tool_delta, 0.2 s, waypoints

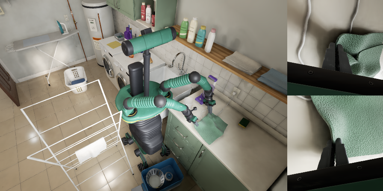R 486 1255 832, 58 81 -8, 50 -43 -75, 6. L 658 1257 979, 24 90 -36, 50 -43 -75, 4. Base. Camera 2173, -1 72 70, 100 1 0

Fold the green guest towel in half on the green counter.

R499495501501500500499 L500495502501500500496 B500500500
